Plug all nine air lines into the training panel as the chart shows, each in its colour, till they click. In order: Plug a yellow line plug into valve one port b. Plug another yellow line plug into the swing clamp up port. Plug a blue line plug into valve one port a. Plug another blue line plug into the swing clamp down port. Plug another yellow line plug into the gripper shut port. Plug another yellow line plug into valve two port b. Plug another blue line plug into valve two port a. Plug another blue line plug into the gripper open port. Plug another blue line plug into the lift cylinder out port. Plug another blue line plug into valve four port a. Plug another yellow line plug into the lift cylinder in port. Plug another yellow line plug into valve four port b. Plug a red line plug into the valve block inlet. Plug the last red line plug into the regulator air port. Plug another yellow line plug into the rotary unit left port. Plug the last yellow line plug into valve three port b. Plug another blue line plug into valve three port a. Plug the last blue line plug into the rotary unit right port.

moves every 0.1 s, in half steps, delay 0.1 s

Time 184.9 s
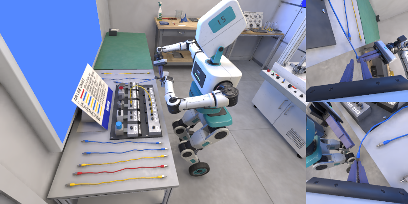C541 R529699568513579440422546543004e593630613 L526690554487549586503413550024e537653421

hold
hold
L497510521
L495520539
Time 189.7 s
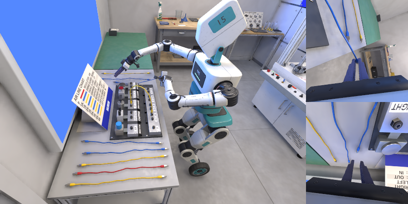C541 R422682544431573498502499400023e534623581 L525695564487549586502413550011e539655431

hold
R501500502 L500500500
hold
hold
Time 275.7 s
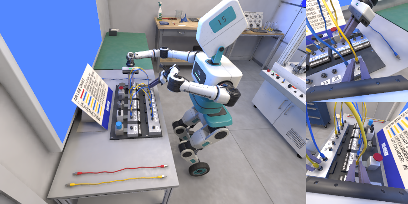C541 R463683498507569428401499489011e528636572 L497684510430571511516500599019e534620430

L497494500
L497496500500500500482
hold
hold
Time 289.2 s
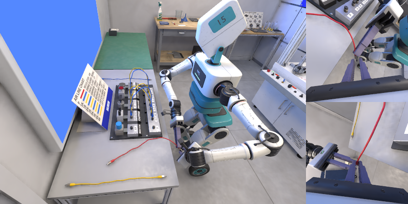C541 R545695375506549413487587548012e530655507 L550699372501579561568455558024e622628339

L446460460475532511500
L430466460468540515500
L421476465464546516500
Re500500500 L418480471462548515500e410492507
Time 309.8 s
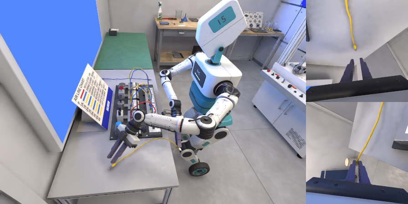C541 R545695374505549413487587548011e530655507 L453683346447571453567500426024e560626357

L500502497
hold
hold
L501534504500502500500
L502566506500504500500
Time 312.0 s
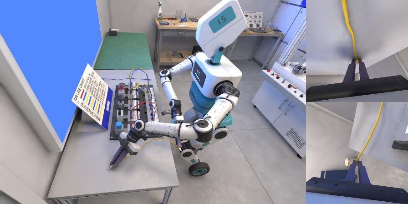C541 R545695374505549413487587548011e530655507 L453699347446570454565500424013e559633358

R490420543508490527500e466412522 L529386515532484515500
R480426568513486539500 L540384518544478520500
R472430589516484545500 L544386525550476520500
R469432602514484546500 L546392534550478520500
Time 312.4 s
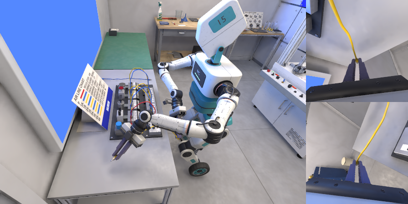C541 R543681381502553415471582550011e523639513 L458681349444573461571518432013e568626351

R466436607513484542500e486398587 L545402543547480520500
R465438608513486539500e497400591 L542412548543482518500
R463440607513488536500e508410594 L541420552540484515500
R462442608513488533500 L539426556539486514500
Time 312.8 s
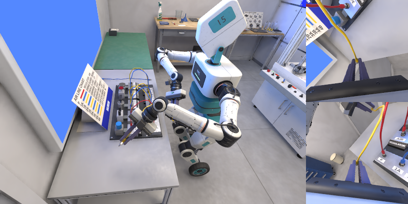C541 R535665406491560421438559552011e520618531 L469657359437575480575552459013e580622345

R460444609512488532500 L540432561536486511500e527482492
R459444611509488529500 L538438565535486509500
R459446611510488526500 L537442572535488509500
R458448609511488525500 L535448573534488508500
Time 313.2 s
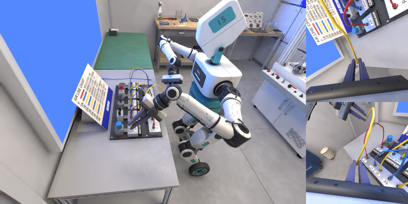C541 R528653427483563424423540550011e525605555 L477643370432573492573566481013e586619343

R455450609513488523500e553490603 L535452576532488506500
R453450610511488522500e556502597 L535456582531488505500
R452452612510488520500e555518590 L533460586531488505500
R449454612509490519500e554526580 L533466589530488503500
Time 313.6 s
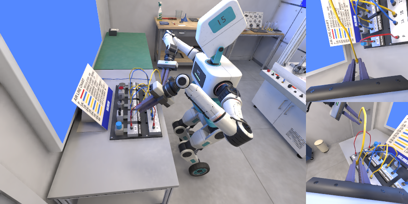C541 R517641454477565428412519545011e536603577 L485631389427569504569572508013e587617343

R446458611509490516500e552528569 L532470594528488502500
R445462613510488515500e548526554 L532476600530488500500
R442466613511486512500e540524542 L529482605533488498500
R438470611511486512500e533518532 L528490611533486495500
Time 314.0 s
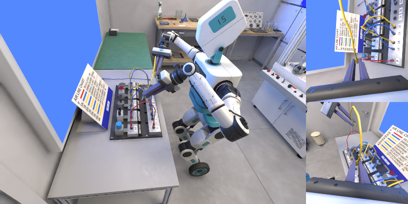C541 R506631478474567430407504538011e547609593 L493624409425565511565569530013e581612346

R434478609509486511500 L528498617533484495500
R432486608509486508500 L528506622533482492500
R431500598510484505500 L522520625533480489500
R429512586510484502500 L518530623535476488500
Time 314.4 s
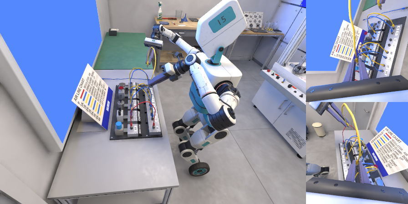C541 R492626502477569432404495527011e553612598 L499623435426565518563556554013e568606355

R429526571507482499500 L514544618533474487500e427478583
R433540557506482498500 L510556614533472487500e430486591
R435560541505482496500 L504568608533468487500
R438576523502480493500 L501578601532464485500
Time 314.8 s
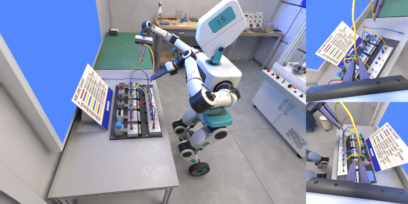C541 R478630518487573433401494513011e547614594 L502632461428567520554535577013e551601373

R442596503499480493500 L496590589531462486500
R447610488498480494500 L493600573529460488500
R458618476496482495500 L491606553526462490500
R469620471495486497500 L489604536522466494500
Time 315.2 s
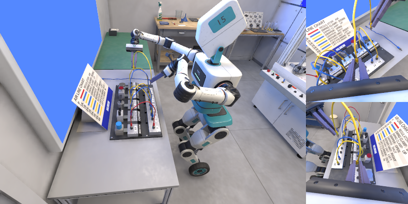C541 R465649520502572431400499497011e535620583 L501652481431570515531511594013e538608396

R483604480497492500500e483540475 L492592518513480499500
R493580492e498528494 L498574504
R502542499 L502542499
R502514499 L502514499
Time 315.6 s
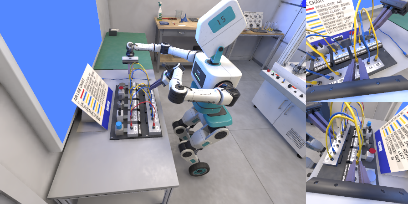C541 R461670516508570429401500489011e530629576 L499670485430571510515501599013e534619404

hold
hold
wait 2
L500498500
L498498501
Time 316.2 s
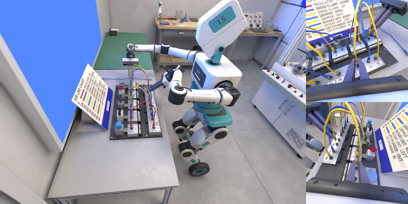C541 R461673515507571430401500490011e530630576 L500674485430571511516500599013e534620404

L498498501
hold
hold
R497522503 L502520499
R495540504 L502536499
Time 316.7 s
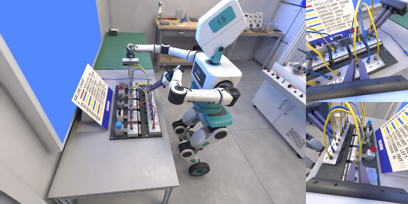C541 R461673515507571430401500490011e530629576 L500673485430571511516500599013e534620404

R497538503 L500536500
R500524500 L500524500
R500520500 L502520499e500504503
R500522500 L500518500502500499500
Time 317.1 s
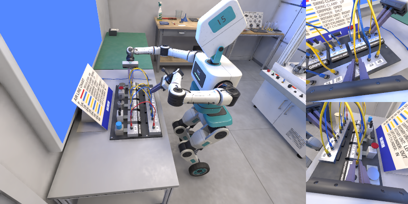C541 R461680516507571429401500490011e530633576 L500680485430570511516501599013e534624405

R500520500 L500516500
L500512500
hold
hold
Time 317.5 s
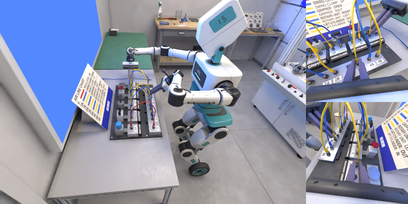C541 R461681516507570429401499490011e530633576 L500681485429570511515500599013e534624404

R500522500 L500518500
R500528500 L500528500
R500534500 L500534500
R499540498 L500536500
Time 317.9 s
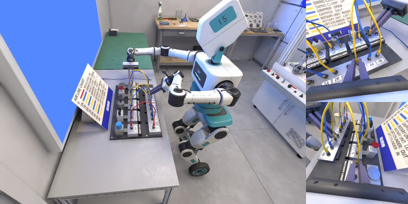C541 R461682516507570429401499490011e530634575 L500683485428569511515500599013e534625405

R500534500 L500532500
hold
hold
hold
R500516500 L500514500
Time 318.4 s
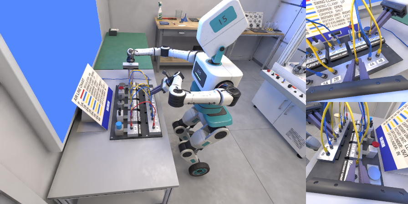C541 R461683516506569428401498490011e530635575 L500683485427568511515500599013e534626405

R500500500 L500500500
R500498500 L501498502
L500496500
hold
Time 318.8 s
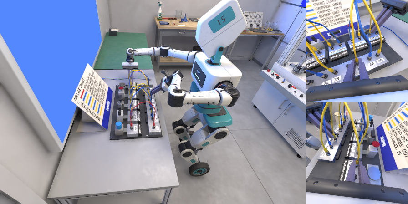C541 R461683516507571430401500489011e530634575 L499683485430571511515500599013e534625404

hold
hold
R501496502500500500513 L503498500500500500511
hold
hold
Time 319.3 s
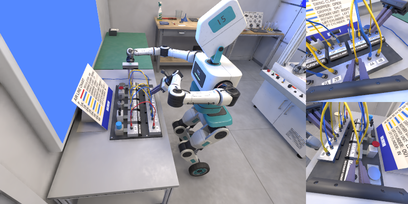C541 R461683516507571430401500489011e530634575 L499683485431571511516500599013e534625404

hold
R500502500
hold
R500498506500500500492 L504496499
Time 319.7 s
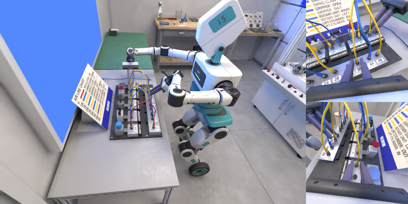C541 R461682516507571430401500490024e530633576 L500683485430571511516500599024e534625404

R496476535 L533474495
R495454563502504499500 L560454492503500500503
R505454573506518492500 L565456507514500495500
R518470572512536487500 L552470526528500489500e502502487
